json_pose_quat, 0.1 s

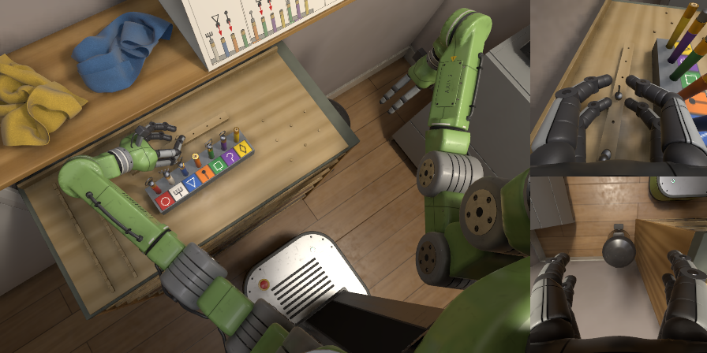R 389 -470 76, 0 0 -100, 0 100 0, 126, tips 18 -74 147, 18 74 147, -18 74 147, -18 -74 147. L 620 143 61, 14 -81 -57, -98 -17 0, 17, tips 18 17 146, 18 -16 147, -18 -17 147, -18 17 147. Base. Camera 252 188 894, 18 -21 -96, -56 -82 8
{"right": {"position": [0.389, -0.470, 0.076], "rotation": [0.001, 0.000, -1.000, 0.000], "gripper": 0.126, "thumb": [0.018, -0.074, 0.147], "index": [0.018, 0.074, 0.147], "middle": [-0.018, 0.074, 0.147], "ring": [-0.018, -0.074, 0.147]}, "left": {"position": [0.620, 0.143, 0.061], "rotation": [0.299, 0.679, -0.570, 0.354], "gripper": 0.017, "thumb": [0.018, 0.017, 0.146], "index": [0.018, -0.016, 0.147], "middle": [-0.018, -0.017, 0.147], "ring": [-0.018, 0.017, 0.147]}, "base": [0.000, 0.000, 0.000]}

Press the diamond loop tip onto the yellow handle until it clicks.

{"right": {"position": [0.389, -0.471, 0.075]}, "left": {"position": [0.622, 0.130, 0.053], "thumb": [0.018, 0.017, 0.147], "index": [0.018, -0.016, 0.146], "ring": [-0.018, 0.018, 0.147]}}
